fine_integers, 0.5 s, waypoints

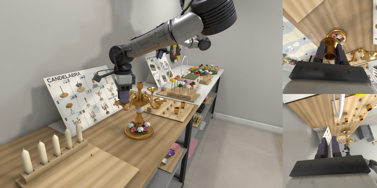R 222 -255 301, 28 49 -82, -86 50 0, 15. L 414 427 220, -1 -2 -100, 30 -95 2, 30. Base. Camera 333 1071 473, 1 -94 -34, -100 -2 2
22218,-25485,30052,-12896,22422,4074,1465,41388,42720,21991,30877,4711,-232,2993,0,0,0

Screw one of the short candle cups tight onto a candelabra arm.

22185,-25519,30033,-12896,22424,4072,1465,41339,42692,21966,30856,4687,-191,4593,-34,-21,-1
